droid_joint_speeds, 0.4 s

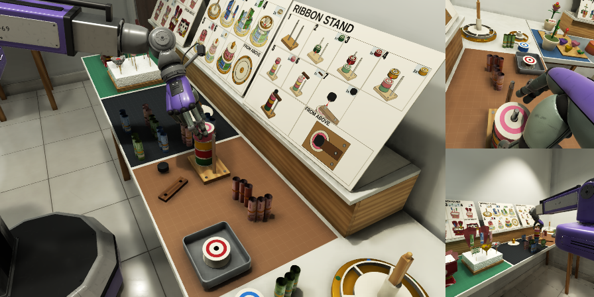R joints 16 80 86 -42 -65 114, 642 -290 137, 39 -12 -91, -31 -95 -1, 68, tips 15 6 122, 23 89 123, 6 88 123, -8 29 67, -17 31 59. Torso joints 715. Base. Camera 444 -988 616, 27 74 -61, 94 -35 0

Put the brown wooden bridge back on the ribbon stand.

[0.14, 0.19, -0.071, 0.12, 0.03, -0.53, 0.22, 0.000, 0.000, 0.000, 0.000, -0.003, 0.001, 0.000, 0.000, 0.000, -0.001, 0.004, 0.015, -0.001, 0.003, 0.009, 0.000, 0.000, 0.000, 0.000]
